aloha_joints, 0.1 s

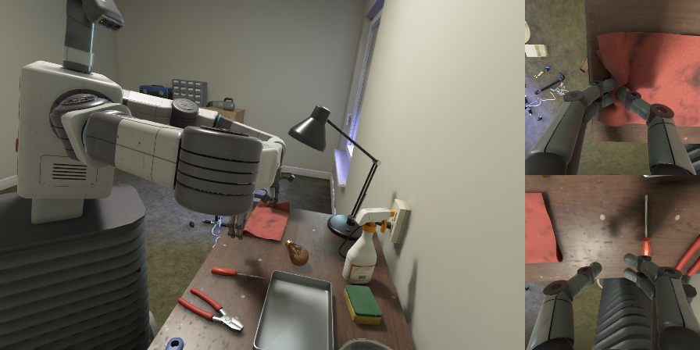R joints 113 74 -114 123 -94 78 5, 410 -282 863, 1 0 -100, -71 -70 0, 30, tips 0 -24 146, 12 23 147, -12 23 146. L joints 94 -9 -116 23 -68 71 -105, 703 -49 785, 4 -4 -100, -72 -70 0, 1, tips 0 15 145, 12 -3 147, -12 -4 146. Torso joints 204. Camera 49 -885 1297, 54 77 -35, 83 -54 9
[1.635, -0.153, -2.030, 0.409, -1.187, 1.237, -1.837, 0.01, 0.000, 0.015, 0.145, 0.012, -0.003, 0.147, -0.012, -0.004, 0.146, 1.975, 1.288, -1.992, 2.152, -1.641, 1.363, 0.084, 0.24, 0.000, -0.024, 0.146, 0.012, 0.023, 0.147, -0.012, 0.023, 0.146, 0.204]

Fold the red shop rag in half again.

[1.704, -0.086, -2.016, 0.571, -1.200, 1.214, -1.756, 0.00, 0.000, -0.015, 0.129, 0.012, 0.020, 0.133, -0.012, 0.017, 0.134, 1.975, 1.289, -1.992, 2.154, -1.642, 1.364, 0.085, 0.24, 0.000, -0.024, 0.146, 0.012, 0.023, 0.147, -0.012, 0.024, 0.147, 0.204]
